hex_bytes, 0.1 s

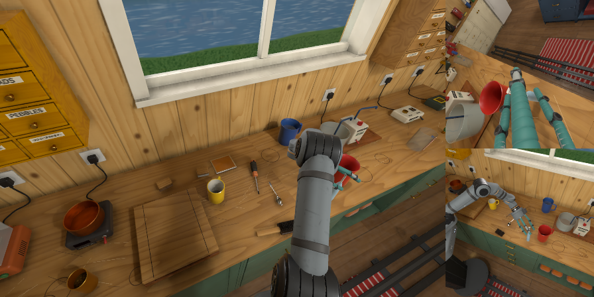R 516 679 485, 81 58 -3, -3 0 -100, 70. Base. Camera 838, 0 71 70, 100 0 0

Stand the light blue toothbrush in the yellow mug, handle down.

8017F681080080080073E800800800
